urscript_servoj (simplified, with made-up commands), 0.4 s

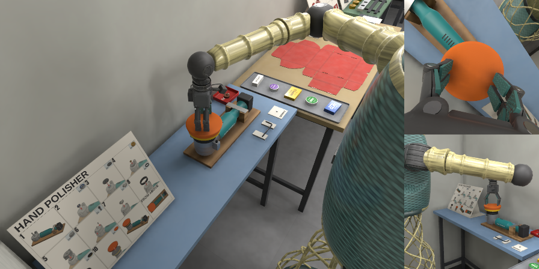R joints 77 44 92 112 79 87 -143, 673 -123 183, 0 0 -100, -51 86 0, 85. Torso joints 805. Base. Camera 162 527 929, 44 -55 -71, -80 -59 -4
servoj([1.3471, 0.7620, 1.6095, 1.9514, 1.3786, 1.5238, -2.4888])
rq_move(62)
set_torso([0.805])
set_base([0.000, 0.000, 0.0000])

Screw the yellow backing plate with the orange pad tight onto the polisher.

servoj([1.3552, 0.7618, 1.5916, 1.9501, 1.3799, 1.5103, -2.6866])
set_torso([0.803])
